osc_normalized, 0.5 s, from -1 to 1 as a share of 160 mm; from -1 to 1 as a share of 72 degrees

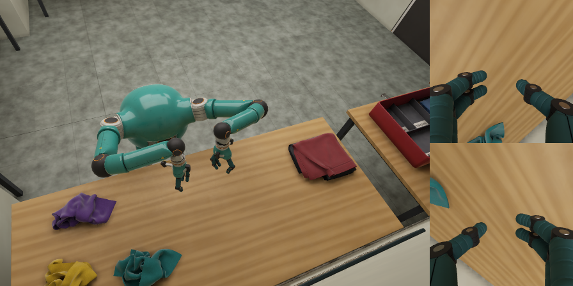R 497 14 993, 24 3 -97, -82 54 -19, 40, tips 0 -29 146, 12 28 146, -12 28 147. L 478 215 992, 25 3 -97, 82 53 22, 41, tips 0 30 146, 12 -28 146, -12 -28 146. Base. Camera 1006 -121 2130, -49 26 -83, 35 93 8

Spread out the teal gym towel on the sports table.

[0.001, -0.002, 0.000, 0.000, 0.000, 0.000, 0.37, 0.000, 0.000, 0.000, 0.000, 0.000, 0.000, 0.000, 0.000, 0.000, 0.000, 0.000, 0.000, 0.000, 0.000, 0.000, 0.37, 0.000, 0.000, 0.000, 0.000, 0.000, 0.000, 0.000, 0.000, 0.000, 0.099, -0.399, 0.006]
